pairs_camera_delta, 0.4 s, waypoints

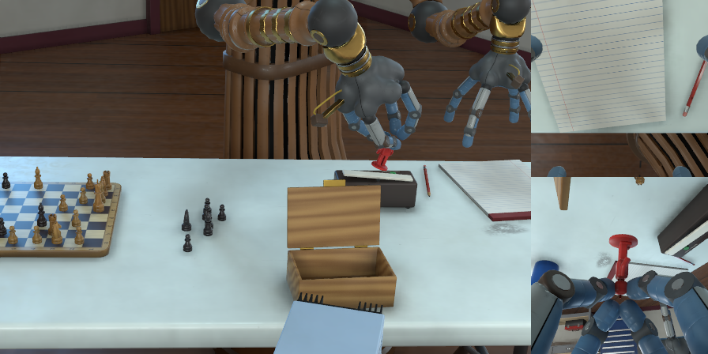R 238 -78 1628, 46 62 63, 19 -76 62, 11, tips 0 -19 178, 20 2 178, 0 12 174, -12 0 174. L 513 -112 2007, -4 91 40, -65 28 -70, 195, tips 0 110 179, 110 0 179, 0 -110 179, -110 0 179. Camera 811, 4 -91 -40

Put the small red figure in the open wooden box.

R: position x=-41 y=+35 z=-96 rotation rx=-8.9 ry=+1.8 rz=+21.3 grip=-11 thumb thumb_x=+0 thumb_y=+6 thumb_z=-3 index index_x=-8 index_y=-6 index_z=-4 middle middle_x=-1 middle_y=-1 middle_z=-1 ring ring_x=+1 ring_y=+1 ring_z=-1 | L: position x=+0 y=+0 z=+0 rotation rx=-0.1 ry=+0.0 rz=+0.0
